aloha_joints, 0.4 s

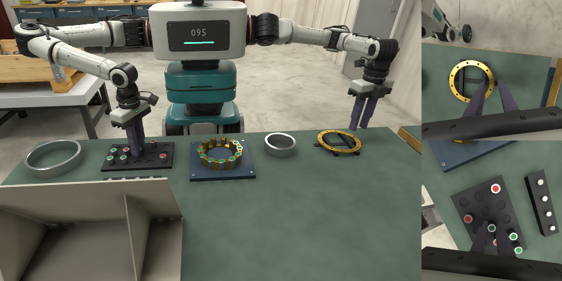R joints 99 55 -113 130 -96 75 13, 335 -211 890, 0 0 -100, 88 -47 0, 21. L joints 123 110 -117 110 81 -98 19, 277 546 928, 0 0 -100, -28 96 0, 34. Torso joints 381. Base. Camera 1078 24 1405, -84 1 -55, 2 100 -2
[2.144, 1.926, -2.040, 1.928, 1.421, -1.705, 0.323, 0.27, 1.730, 0.961, -1.971, 2.275, -1.675, 1.311, 0.232, 0.16, 0.381, 0.000, 0.000, 0.000]

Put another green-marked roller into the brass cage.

[2.147, 1.925, -2.032, 1.928, 1.425, -1.715, 0.324, 0.27, 1.839, 0.964, -1.935, 2.295, -1.548, 1.368, 0.222, 0.00, 0.378, 0.000, 0.000, 0.000]
